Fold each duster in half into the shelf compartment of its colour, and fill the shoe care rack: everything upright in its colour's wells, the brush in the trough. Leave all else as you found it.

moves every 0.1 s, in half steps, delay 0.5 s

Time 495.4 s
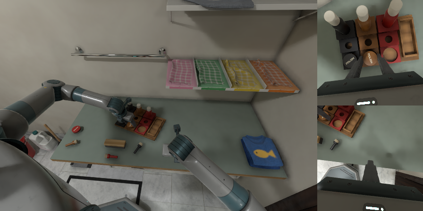C545 R518675337503593537599500490000e572635253 L448701406513596526590500457054e357620403

hold
hold
L500490500
L500478500
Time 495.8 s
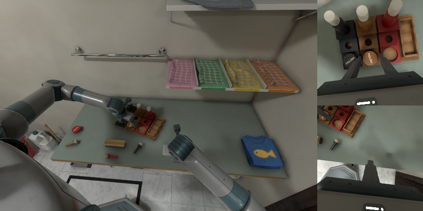C545 R518675337503593537599500490000e572635253 L448701406513596526590500457066e357620403

L500462500
L497446499500500500503
L489434495
L480424492e486458507
L475426488e478456507
L473430489500500500503
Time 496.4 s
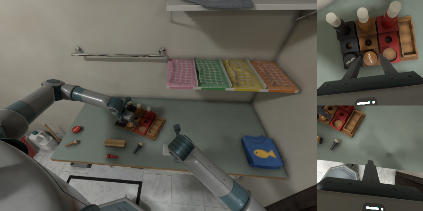C545 R518675337503593537599500490000e572635253 L448698407513596527590500457066e357618403

L479446490
L484460494
L491478497
hold
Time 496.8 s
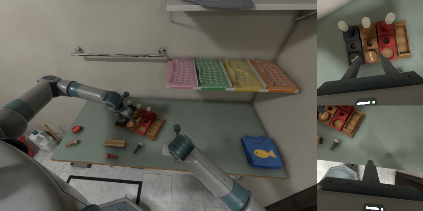C545 R518675337503593537599500490000e572635253 L445686406513596527590500457069e354612404

hold
hold
L499498498 B499500501
B491497510
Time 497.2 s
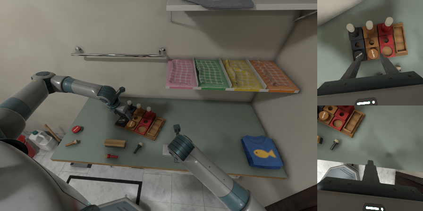C545 R518675337503593537599500490000e572635253 L442679405513596527590500457072e351608404

B477491526
B463485540
B457483547
B458483545
B468487535
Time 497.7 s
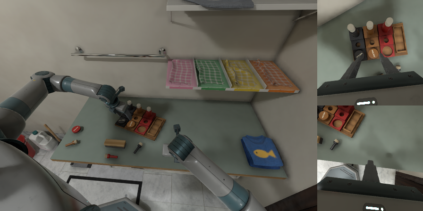C545 R518675337503593537600500490000e572635253 L442678405513596526591500457072e349607402

L504506507 B483494519
hold
hold
hold
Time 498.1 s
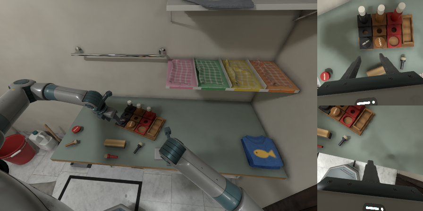C545 R504674331499593538600500502000e569635255 L421678389510595528595500469072e328607374

hold
hold
hold
hold
